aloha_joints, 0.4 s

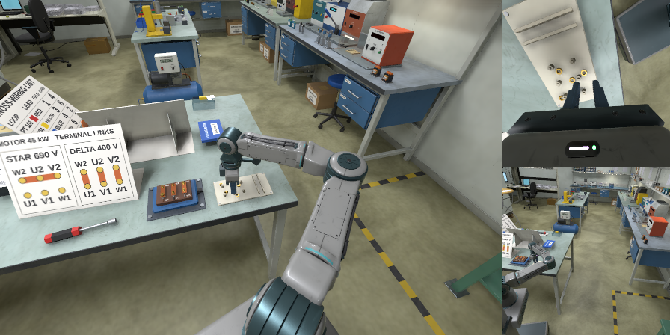R joints 66 84 90 106 -85 88 -24, 542 -140 65, 1 0 -100, -89 45 -1, 23. Torso joints 555. Base. Camera -6 107 723, 63 -38 -68, -51 -86 0
[1.160, 1.471, 1.571, 1.845, -1.480, 1.538, -0.416, 0.21, 0.555, 0.000, 0.000, 0.000]

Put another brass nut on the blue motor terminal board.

[1.193, 1.479, 1.542, 1.852, -1.491, 1.513, -0.060, 0.21, 0.556, 0.000, 0.000, 0.000]
